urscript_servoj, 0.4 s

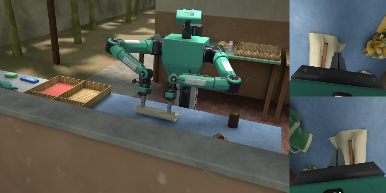R joints 101 31 -112 104 81 -68 -14, 609 -113 79, 24 1 -97, -97 0 -24, 2. L joints 78 28 -82 102 66 -89 -17, 609 70 78, 25 0 -97, 97 1 25, 2. Torso joints 553. Base. Camera 2157 549 903, -84 -35 -41, -40 92 2
servoj([1.7652, 0.5429, -1.9509, 1.8184, 1.4206, -1.1829, -0.2530]) # right
rq_move(251) # right
servoj([1.3609, 0.4834, -1.4398, 1.7768, 1.1495, -1.5595, -0.2968]) # left
rq_move(251) # left
set_torso([0.553])
set_base([0.000, 0.000, 0.0000])

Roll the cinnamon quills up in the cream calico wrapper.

servoj([1.7903, 0.5773, -1.9690, 1.9759, 1.2715, -1.1873, -0.0883]) # right
rq_move(248) # right
servoj([1.3688, 0.5194, -1.4699, 1.9288, 1.0590, -1.5653, -0.1797]) # left
rq_move(249) # left
set_torso([0.555])
set_base([0.000, 0.000, -0.0003])
